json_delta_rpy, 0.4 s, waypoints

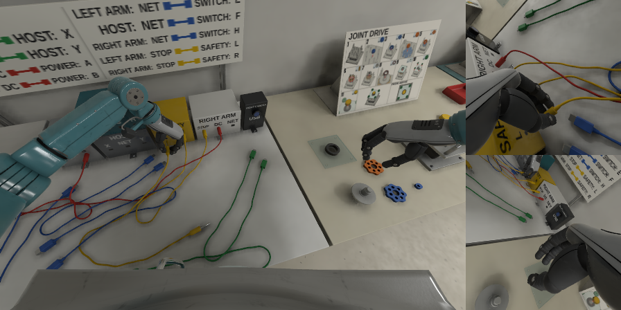R 375 -356 172, 0 0 -100, 64 77 0, 28, tips 16 26 125, 24 68 125, 6 69 125. L 490 217 52, -10 33 -94, -26 90 35, 8, tips 15 -34 125, 24 -57 125, 6 -57 125. Base. Head 0 55. Camera 125 0 547, 57 0 -82, 0 -100 0

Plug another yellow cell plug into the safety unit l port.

{"right": {"position": {"x": 0.2, "y": -0.2, "z": 0.0}, "thumb": {"thumb_x": 0.0, "thumb_y": 0.0, "thumb_z": -0.2}, "index": {"index_x": 0.0, "index_y": 0.2, "index_z": 0.0}, "middle": {"middle_x": 0.4, "middle_y": 0.1, "middle_z": 0.4}}, "left": {"position": {"x": 9.6, "y": 2.0, "z": 1.9}, "rotation": {"roll": 0.0, "pitch": 0.2, "yaw": 0.2}, "grip": 0.00, "thumb": {"thumb_x": 4.0, "thumb_y": -25.0, "thumb_z": -9.0}, "index": {"index_x": -2.4, "index_y": 11.6, "index_z": -4.8}, "middle": {"middle_x": -0.6, "middle_y": 9.7, "middle_z": -4.7}}, "base": {"forward": 0.1, "left": 0.0, "turn_left": 0.0}}
